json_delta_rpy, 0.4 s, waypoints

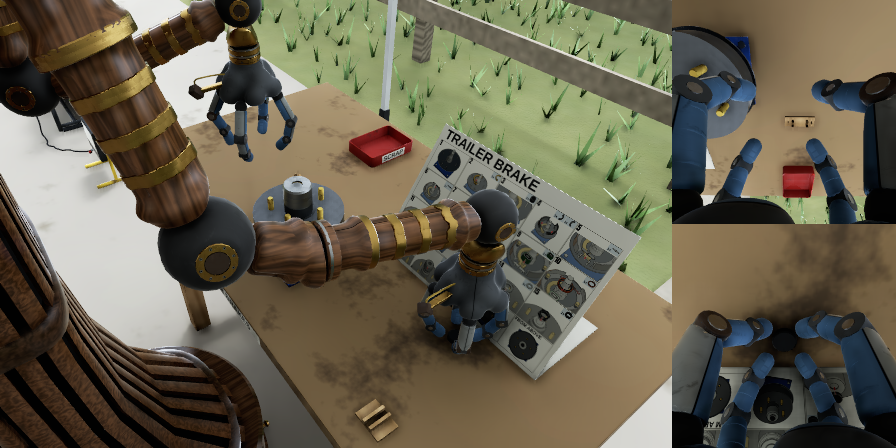R 547 -470 24, 0 0 -100, 71 70 0, 44, tips 0 -32 179, 31 0 179, 0 32 179, -31 0 179. L 438 59 211, 0 -1 -100, -70 71 -1, 89, tips 0 54 179, 54 0 179, 0 -55 179, -54 0 179. Base. Camera 22 -794 797, 45 60 -66, 81 -59 0

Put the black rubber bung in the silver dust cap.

{"right": {"position": {"x": 0.1, "y": -0.1, "z": -0.1}, "index": {"index_x": 0.4, "index_y": 0.0, "index_z": 0.2}, "middle": {"middle_x": 0.0, "middle_y": -0.1, "middle_z": 0.0}, "ring": {"ring_x": -0.4, "ring_y": 0.0, "ring_z": 0.2}}, "left": {"position": {"x": -2.7, "y": 85.5, "z": -7.1}, "rotation": {"roll": 0.5, "pitch": 0.0, "yaw": 0.1}, "thumb": {"thumb_x": 0.0, "thumb_y": 0.2, "thumb_z": -0.3}, "index": {"index_x": 0.0, "index_y": 0.0, "index_z": -0.4}, "middle": {"middle_x": 0.0, "middle_y": -1.0, "middle_z": -0.1}, "ring": {"ring_x": -1.2, "ring_y": -0.1, "ring_z": -0.2}}, "base": {"forward": 0.0, "left": -0.1, "turn_left": 0.0}}
